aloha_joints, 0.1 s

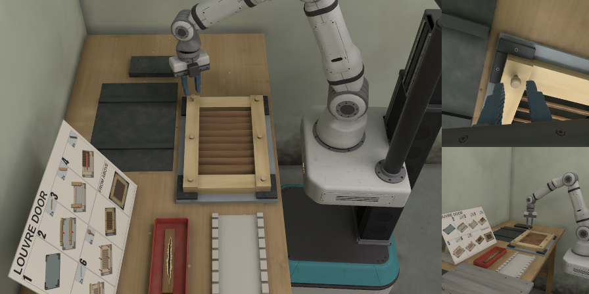R joints 8 18 108 6 57 53, 525 -47 78, -4 10 -99, -91 -42 0, 27. Torso joints 380. Base. Camera 374 1135 1175, 3 -66 -75, -100 -5 0
[0.143, 0.308, 1.892, 0.106, 0.997, 0.928, 0.24, 0.380, 0.000, 0.000, 0.000]

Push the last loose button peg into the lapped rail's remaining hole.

[0.110, 0.287, 1.920, 0.028, 0.946, 1.004, 0.24, 0.380, 0.000, 0.000, 0.000]
